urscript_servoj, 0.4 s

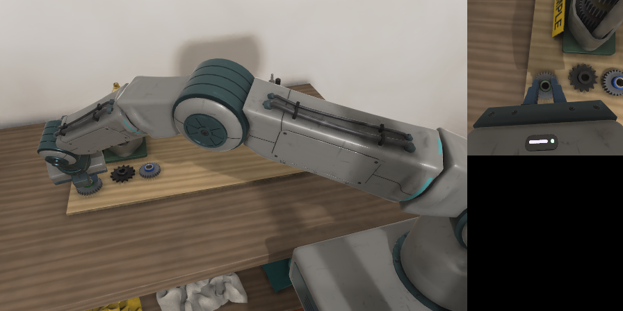R joints -61 71 -10 51 -21 41 -115, 544 595 36, 49 7 -87, 14 -99 0, 25. Torso joints 555. Base. Camera -132 403 613, 74 -20 -64, -27 -96 -1
servoj([-1.0723, 1.2308, -0.1792, 0.8918, -0.3599, 0.7217, -2.0018])
rq_move(197)
set_torso([0.555])
set_base([0.000, 0.000, 0.0000])

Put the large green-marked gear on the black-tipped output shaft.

servoj([-1.0624, 1.1578, -0.1730, 0.9573, -0.3653, 0.7213, -2.0194])
rq_move(255)
set_base([0.000, 0.000, 0.0002])
